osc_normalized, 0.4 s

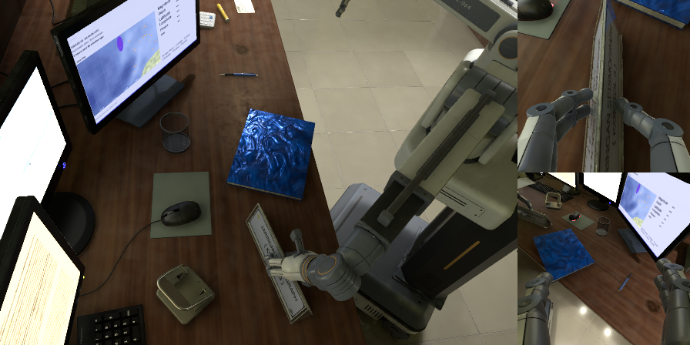R 585 -32 334, 23 81 -54, 97 -13 21, 126, tips 0 -75 146, 12 74 147, -12 74 147. L 235 609 49, 54 -21 -81, -50 -86 -11, 28, tips 0 22 146, 12 -21 147, -12 -24 147. Camera 110 1001 919, 30 -52 -80, -79 -60 10

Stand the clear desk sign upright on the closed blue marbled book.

[0.000, 0.000, 0.000, 0.000, 0.000, 0.000, -1.00, 0.000, 0.000, 0.000, 0.000, 0.000, 0.000, 0.000, 0.000, 0.000, -0.003, -0.004, 0.006, 0.000, 0.000, 0.000, 0.86, 0.000, -0.182, -0.079, 0.000, 0.109, -0.047, 0.000, 0.138, -0.049]
